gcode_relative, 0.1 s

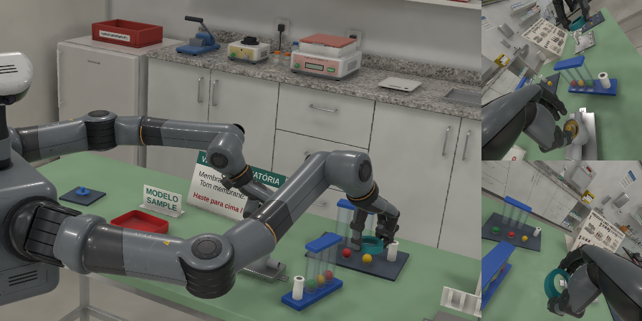R 703 -437 189, 0 0 -100, 100 -5 0, 49, tips 17 12 123, 26 79 125, 6 78 125, -14 42 57. L 628 -162 113, -1 0 -100, -85 53 0, 29, tips 17 -24 123, 26 -70 125, 6 -69 124, -13 -41 66. Base. Camera -359 -1312 859, 58 74 -35, 80 -60 7

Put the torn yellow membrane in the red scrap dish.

T1 G91 G1 X0.0 Y0.0 Z0.0 A0.0 B0.0 C0.0 S34.9
T2 G91 G1 X0.0 Y-0.2 Z-2.1 A0.0 B0.0 C0.0 S28.6
T2 M100 (index) 0.2 1.5 0.0
T2 M100 (middle) 0.0 1.1 -0.1
